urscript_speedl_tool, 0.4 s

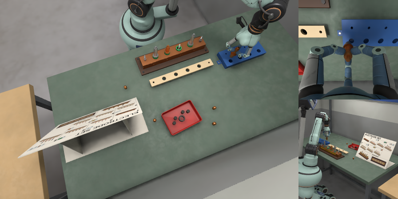R 421 649 459, 1 100 1, 99 -1 -16, 14, tips 0 -16 132, 14 8 132, -12 7 132. Base. Camera 760, -2 95 30, 100 2 0

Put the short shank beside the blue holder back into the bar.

speedl(in_tool([0.017, -0.210, -0.070, 0.00, 0.00, 0.00]), a=5)
rq_move(255)
set_thumb([0.000, 0.000, 0.000])
set_index([0.000, 0.000, 0.000])
set_middle([0.000, 0.000, 0.000])
set_base([0.000, 0.000, 0.000])
